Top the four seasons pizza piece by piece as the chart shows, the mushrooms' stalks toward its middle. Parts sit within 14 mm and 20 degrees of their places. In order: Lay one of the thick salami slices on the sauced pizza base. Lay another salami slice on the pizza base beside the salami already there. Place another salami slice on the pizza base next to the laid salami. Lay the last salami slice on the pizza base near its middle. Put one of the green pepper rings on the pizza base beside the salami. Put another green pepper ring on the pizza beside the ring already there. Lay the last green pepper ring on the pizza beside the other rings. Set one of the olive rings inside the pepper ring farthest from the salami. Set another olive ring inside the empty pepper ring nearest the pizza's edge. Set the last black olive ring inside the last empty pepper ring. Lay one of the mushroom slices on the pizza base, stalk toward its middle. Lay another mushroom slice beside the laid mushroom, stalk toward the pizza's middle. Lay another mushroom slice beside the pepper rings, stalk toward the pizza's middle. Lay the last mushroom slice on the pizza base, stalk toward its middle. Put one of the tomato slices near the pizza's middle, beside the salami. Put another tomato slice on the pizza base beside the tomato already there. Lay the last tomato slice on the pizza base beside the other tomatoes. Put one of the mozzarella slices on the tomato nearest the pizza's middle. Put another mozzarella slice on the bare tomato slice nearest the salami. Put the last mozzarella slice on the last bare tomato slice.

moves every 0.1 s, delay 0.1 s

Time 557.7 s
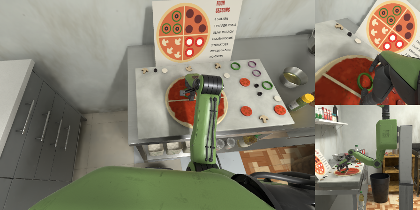C562 R536650349500600500492500600032t515515612i515579614m506545565r490542558e535629258

Rt500498501m500500506r500499505
R500496500i500502500m500500505r500499505
R501493500t500499500
R505492500500501500500m500499502
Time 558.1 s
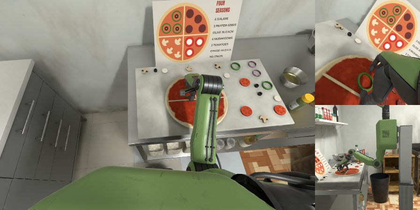C562 R536648349500600500492500600036t515512613i515582614m506544572r490541565e535629259

R508492500500503500500
R511493501500505500500m500500501
R514495502500506500500
R517497502500507500500
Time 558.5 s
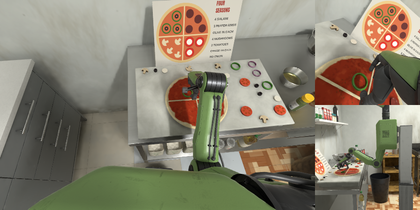C562 R539646349500600500496500600036t515511613i515582614m506543574r490540566e538629260

R519497502500507500500
R522497503500508499500
R524498503500509500500
R525499502500510500500
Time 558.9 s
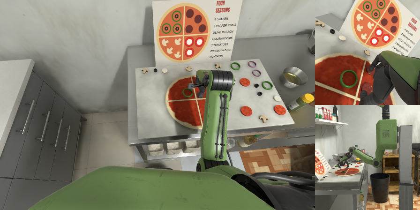C562 R547644350500600500508500600037t515511613i515582614m506544574r490540566e545629261

R527500502500511500500
R528500503500511500500
R529499504500512500500
R531500504500512500500
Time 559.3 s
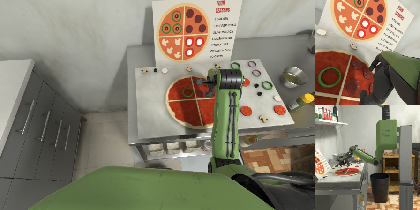C562 R560644351500600500526500597037t515511613i515582614m506544574r490540566e556627262

R534501504500513500500
R537501504500514500500
R540500505500514499500
R541500505500515499500
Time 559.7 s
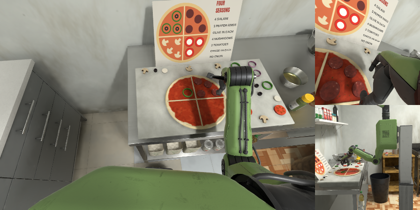C562 R575644353500600500546500589037t515511613i515582614m506544574r490540566e567624264

R540501504500515500500
R539501505501515500500
R538500506501514500500
R537500505500513500500
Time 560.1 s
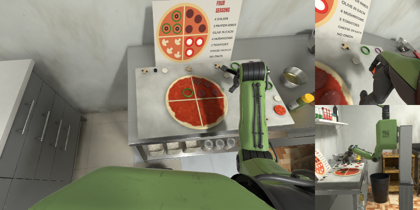C562 R591645355500600500562500578037t515511613i515582614m506544574r490540566e574621266

R537500504500512500500
R535501504500511499500
R533502504500510500500
R531501504500509500500
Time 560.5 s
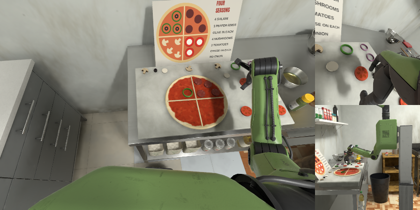C562 R607645358499600500576500565037t515511613i515582614m506544574r490540566e581615269

R530501503500508499500
R527501502500507499500
R525501502500506500500
R522502501500505500500
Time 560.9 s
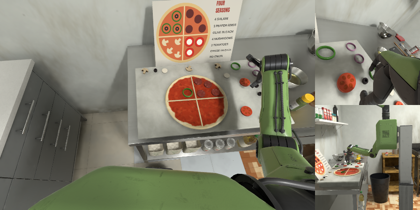C562 R619646359499600500584501555037t515511613i515582614m506544574r490540566e585611273

R520503502501504500500
R519504501501504500500
R518504501500503499500
R514506500
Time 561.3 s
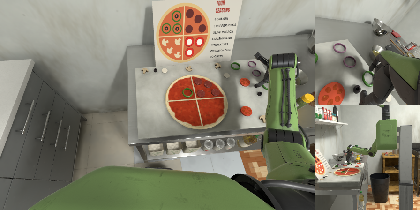C562 R629648360499600500587500549037t515511613i515582614m506544574r490540566e588607276

R510507500500501500500
R507508500
R505509500500499500500
R502508500
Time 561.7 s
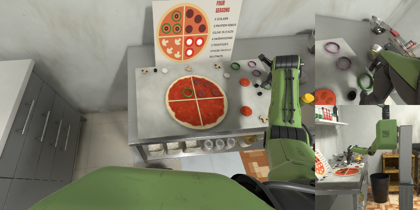C562 R634651361500600500588500547037t515511613i515582614m506544574r490540566e589606278

R500506500t500501498i500499499
R500504500t500503500i500497500m500500499r500500499
R500503499t500501497i500499497m500499500r500500501
R500502499500499499500t500502500i500498500m500500499r500500499
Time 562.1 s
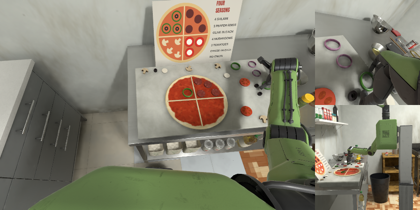C562 R634654361499600500588501548035t515512612i515581613m506544574r490540566e588606278

Rt500504499i500496499m500500497r500500497
R501501500t500499499i500500499m500500501r500500501
R501502500m500500501r500500501
Rr500500502
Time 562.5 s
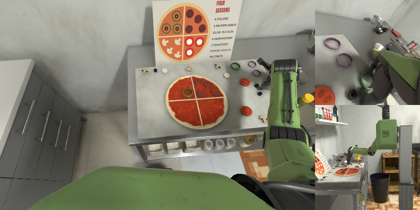C562 R635655361500600500587500549031t515515611i515578611m506543573r490540565e588606278

Ri499502500
hold
Ri499502500
Rt501504497i501497497
R500501500t501505497i501495497
Ri501495497
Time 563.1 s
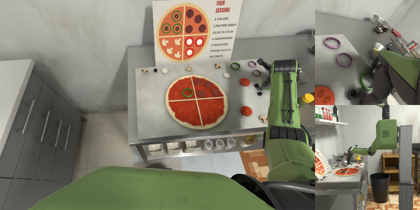C562 R635655360500600500587500549030t516516608i516578609m506544574r490540566e588606278

Rt501504499i501496499
R499500500t500501500i500499500
Rt500503500i500498500m500500497r500500497
R500500500500500500500
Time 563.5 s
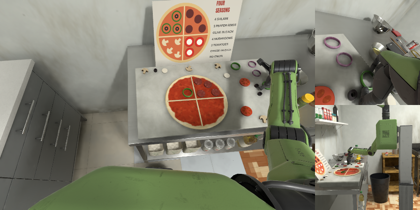C562 R635655360500600500587500549028t516517607i516577608m506544574r490540566e588606278

R500499500t501505498i501495498m500500497r500500497
R500497500m500500497r500500497
R500494500500501500500m500500497
R498491500t500504499m500500497r500500497
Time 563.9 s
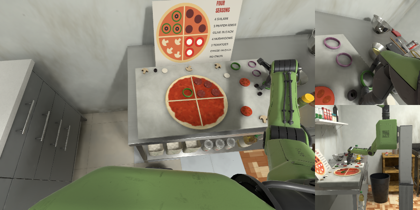C562 R635654360500600500587500549027t517518607i516577608m506544570r490540562e588606278

R496490500500501500500m500500497r500501497
R493490498m500500497
R489490497
R486492497500499500500m500501498r500501499
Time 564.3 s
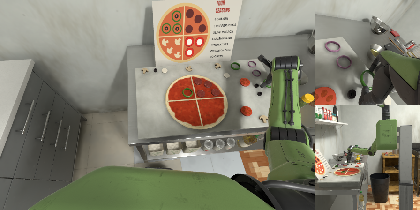C562 R632650360500600500588500548027t517518607i516577608m506544566r490541558e589606277

R483494497500498500500
R480495497500497500500
R478495497500496500500
R476496496500495500500
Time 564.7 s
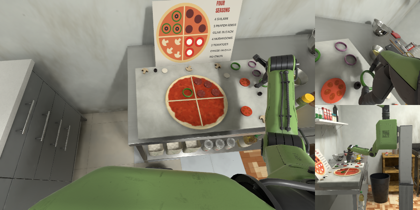C562 R625647358500600500586500551027t517518607i516577608m506545565r490542558e587609274

R474496495500494500500
R472497494499493500500
R471498494499493500500
R469499495500492500500
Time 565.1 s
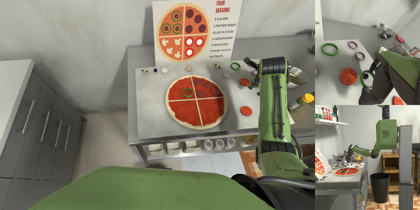C562 R612645356500600500580500560027t517518607i516577608m506545565r490542558e584614268

R467500496500490500500
R466500495500489500500
R465500495500489500500
R462499494499488501500
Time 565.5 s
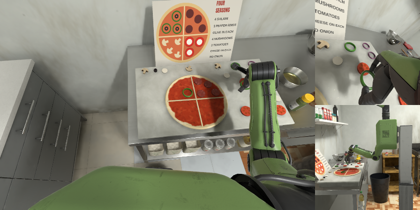C562 R597645353500600501569499572027t517518607i516577608m506545565r490542558e578619264

R461498493499487500500
R462499493500486500500
R462500493500486500500
R463499494500486500500
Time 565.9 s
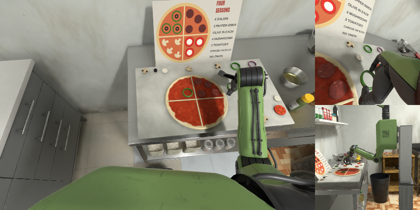C562 R583645350500600500555500584027t517518607i516577608m506545565r490542558e572623261

R465499494500487500500
R466499495500487500500
R467500495500488500500
R470500495500489501500
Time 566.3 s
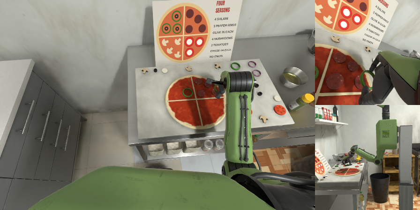C562 R568644348501600500536499593027t517518607i516577608m506545565r490542558e562627258

R471500495500489500500
R473500495499489500500
R475501496499490500500
R477501497500491500500
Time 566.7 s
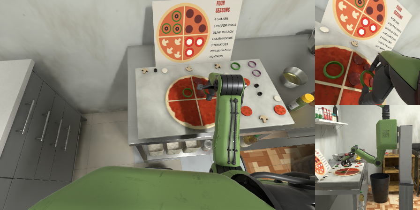C562 R555644345501600500519500598027t517518607i516577608m506545565r490542558e551629256

R480500497500492500500
R482500496500493501500
R483501496500493501500
R484501497500493500500
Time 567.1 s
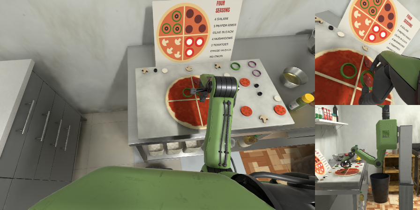C562 R547644344500600500507500600027t517518607i516577608m506545565r490542558e544630255

R486501498500494500500
R488501498500496501500
R491502499500497501500
R495501499500498500500
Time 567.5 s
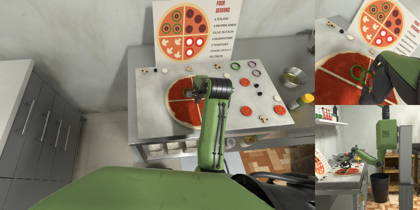C562 R542645343500600500501500600027t517518607i516577608m506545565r490542558e540630254

Rt499503500
hold
hold
B500500505
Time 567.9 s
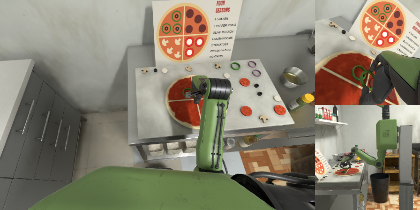C562 R541645343500600500500500600028t516518607i516576607m506545565r490542558e539630254

B500500519
R499500501 B500500536
B500500547
B500500546
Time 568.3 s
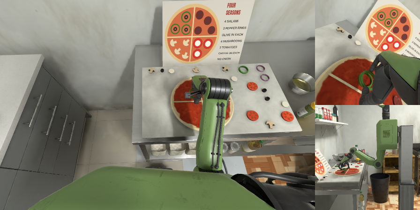C562 R541645343500600500500500600028t516518607i516576607m506545565r490542558e539630253

B500500533
B500500515
R501500499
hold
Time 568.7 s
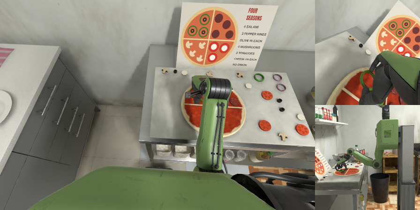C562 R541645343500600500500500600028t516518607i516576607m506545565r490542558e539630254

hold
hold
R500504500
R500508500
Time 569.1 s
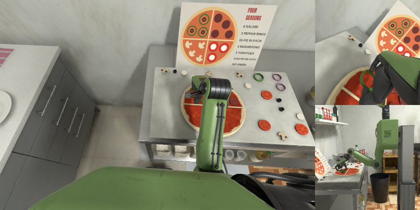C562 R541645343500600500500500600028t516518607i516576607m506545565r490542558e539630254

R500510500
R500510500
R500509499
R500507499
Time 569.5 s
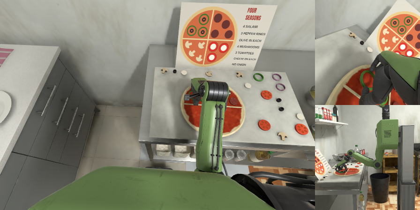C562 R541650343500600500500500600028t516518607i516576607m506545565r490542558e539630252

R499505500
R499504500
Rt501504499
hold
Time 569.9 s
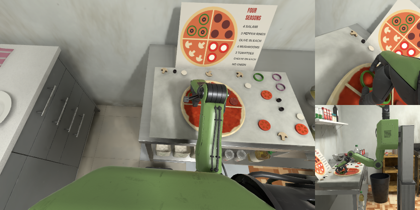C562 R541652343500600500500500600028t516518607i516576607m506545565r490542558e539631251

hold
R500497500t500502500i500498500
R500495500t499500500i500499500
R500494500t499498500i500502500
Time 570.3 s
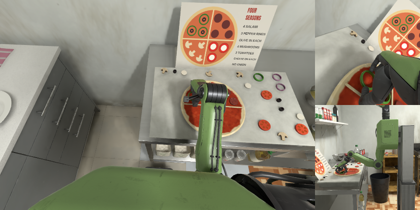C562 R541651343500600500500500600028t516518607i516576608m506545565r490542558e539631251

R500494501t499497501i499503501
Rt499496503i499504504
Rt499495506i499504506m500499502r500499502
Rm500499505r500499505
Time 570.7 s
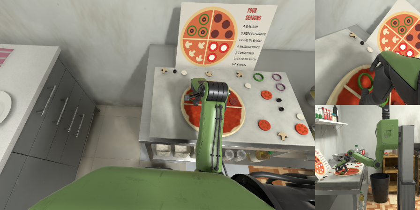C562 R541649343500600500500500600035t515513610i515581611m506545565r490542558e539630252

Rt500498503m500500506r500499506
R500499500m500500506r500499505
R500497500m500500505r500499504
R501494500
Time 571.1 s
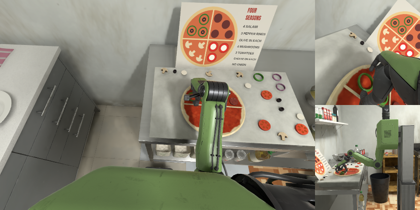C562 R541649343500600500500500600037t515511613i515582614m506544571r490541564e539630252

R503492501500501500500
R506492502500503500500m500500501
R509494503500504500500
R512495504500505500500
